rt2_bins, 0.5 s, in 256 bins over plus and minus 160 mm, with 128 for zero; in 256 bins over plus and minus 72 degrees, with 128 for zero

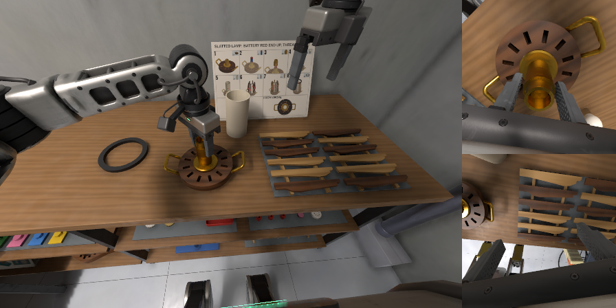R 473 -230 272, 0 0 -100, 33 -94 0, 110. L 437 46 109, 1 1 -100, 76 65 1, 51. Base. Head -5 48. Camera 119 -7 423, 67 -6 -74, -9 -100 0

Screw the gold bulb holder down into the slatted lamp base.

0 128 128 128 128 128 128 0 128 128 128 128 128 127 171 128 128 128 128 128
